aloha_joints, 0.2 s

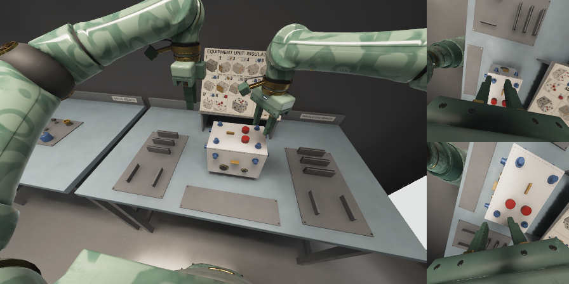R joints 115 19 -106 83 141 -99 145, 505 -74 284, 1 2 -100, 81 59 2, 42. L joints 106 28 -82 84 148 -133 17, 506 150 346, 0 1 -100, 100 1 0, 28. Torso joints 390. Base. Camera 128 14 573, 69 12 -71, 18 -98 0
[1.858, 0.497, -1.427, 1.463, 2.579, -2.324, 0.291, 0.25, 2.010, 0.324, -1.850, 1.447, 2.461, -1.736, 2.526, 0.38, 0.390, 0.000, 0.000, 0.000]

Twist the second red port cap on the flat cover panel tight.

[1.857, 0.498, -1.426, 1.463, 2.578, -2.324, 0.290, 0.25, 2.025, 0.427, -1.813, 1.577, 2.469, -1.787, 2.385, 0.38, 0.390, 0.000, 0.000, 0.000]
